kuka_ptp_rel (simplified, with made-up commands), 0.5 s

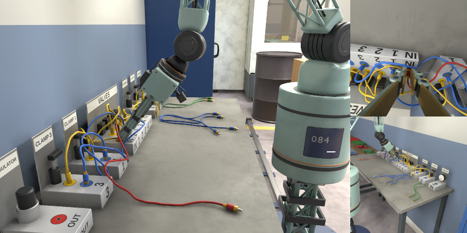R joints 57 40 133 35 -31 -6, 348 -671 921, 4 -61 -79, 100 5 1, 11. Torso joints 155. Camera 1160 -372 1249, -94 -16 -31, -17 99 -1

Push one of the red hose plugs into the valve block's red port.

PTP_REL {A1 -0.09, A2 -0.21, A3 0.15, A4 0.44, A5 -0.07, A6 -0.29}
GRIP(22.5)
